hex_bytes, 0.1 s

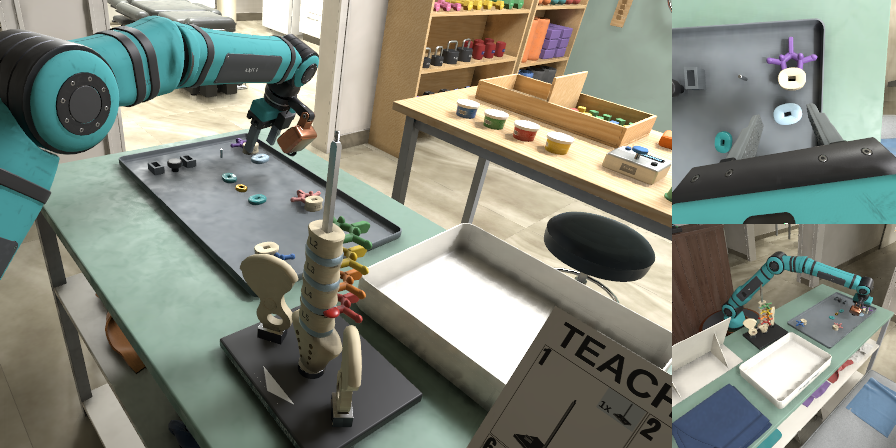R -131 456 1093, -31 92 22, 60 1 80, 62. Camera 1268, 5 52 85, 99 -10 0

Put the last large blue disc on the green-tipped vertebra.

80A8047FB7F68057F56F2
